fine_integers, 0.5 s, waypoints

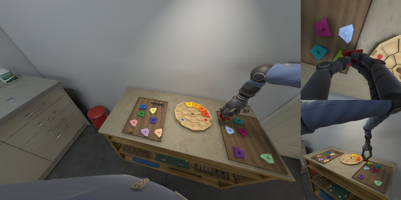R 760 -353 91, 0 0 -100, -34 94 0, 0, tips 0 -10 176, 15 10 178, -15 12 179. Base. Camera 134 22 708, 66 25 -70, 35 -94 -1
76042,-35303,9147,5348,-30923,-1,0,0,-952,17625,1517,979,17762,-1517,1247,17867,0,0,0

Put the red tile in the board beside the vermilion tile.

74340,-27332,8932,13760,-28188,-28,0,0,-579,17521,1517,769,17721,-1517,862,17745,-1,-3,0
